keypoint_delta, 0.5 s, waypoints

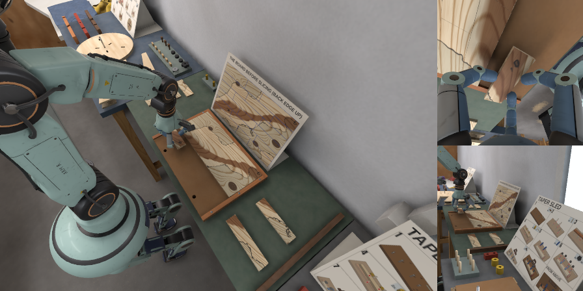R -178 652 454, -5 100 -2, -83 -5 -56, 40, tips 0 -31 133, 22 16 131, -21 16 131. Base. Camera 693, 0 84 54, 100 0 0

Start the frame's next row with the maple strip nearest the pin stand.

R499507496489499489514500505t500506498i498496498m502496498 B500500500
